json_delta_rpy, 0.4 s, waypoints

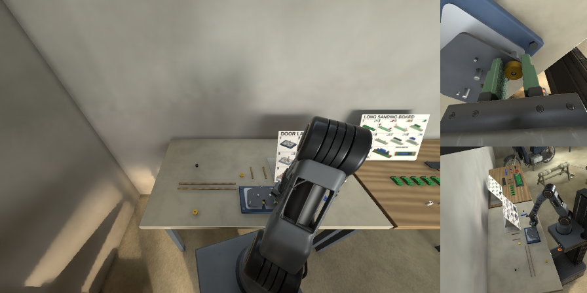R 281 -221 927, 0 1 -100, -86 -51 -1, 24. Base. Camera 20 145 1615, 71 -19 -68, -26 -97 0

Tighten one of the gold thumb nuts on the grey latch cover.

{"arm": {"position": {"x": -2.7, "y": 1.9, "z": -0.1}, "rotation": {"roll": -0.5, "pitch": 0.3, "yaw": -20.8}, "grip": 0.01}}
